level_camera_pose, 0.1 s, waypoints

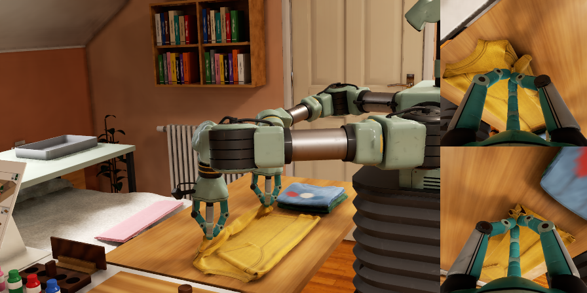R 114 506 1539, -8 100 4, 87 9 -48, 4, tips 0 -4 144, 10 9 147, -10 9 147. L -52 483 1247, -8 100 4, -87 -9 49, 3, tips 0 2 142, 11 -9 147, -11 -8 147. Base. Camera 558, -1 21 98, 100 5 0
R528626635492600504587509452004t500500500i500500500m500500500 L487621562492600504413491549003t500500500i500500500m500500500 B500500500

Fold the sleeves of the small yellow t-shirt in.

R530627634492600504587509452001t500506496i500497500m500497500 L491621560492600504413491549001t500496497i499503500m501503500 B500500501
